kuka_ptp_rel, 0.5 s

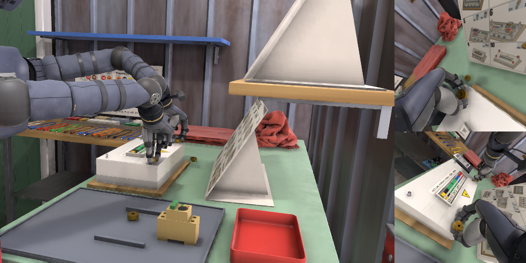R joints 86 28 -85 80 107 -63 -39, 574 -33 921, 0 -1 -100, 9 100 -1, 18, tips 13 29 124, 24 62 125, 6 62 124, -10 41 60, -21 40 54. L joints 107 34 -115 93 69 -88 115, 607 239 921, 0 0 -100, -56 -83 1, 19, tips 15 -29 124, 24 -63 125, 6 -62 124, -10 -40 60, -21 -40 54. Torso joints 625. Base. Camera 774 -968 1192, -8 98 -19, 99 9 5

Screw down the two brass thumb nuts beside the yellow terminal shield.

R: PTP_REL {A1 4.80, A2 2.93, A3 -7.72, A4 16.94, A5 -35.40, A6 4.51, A7 68.81}
R: GRIP(3.7)
R: SET_thumb({thumb_x 1.5, thumb_y 0.4, thumb_z 0.3})
R: SET_ring({ring_x 0.1, ring_y 0.1, ring_z -1.6})
R: SET_little({little_x -0.5, little_y 1.0, little_z -1.2})
L: PTP_REL {A1 1.25, A2 12.57, A3 -0.98, A4 7.90, A5 -4.76, A6 26.47, A7 -38.91}
L: GRIP(4.1)
L: SET_thumb({thumb_x -0.5, thumb_y 4.0, thumb_z 2.0})
L: SET_index({index_x 0.2, index_y -2.3, index_z 1.3})
L: SET_middle({middle_x 0.0, middle_y -2.5, middle_z 1.8})
L: SET_ring({ring_x 0.1, ring_y -0.9, ring_z -1.4})
L: SET_little({little_x -0.3, little_y -1.5, little_z -2.7})
SET_torso({t1 3.4})
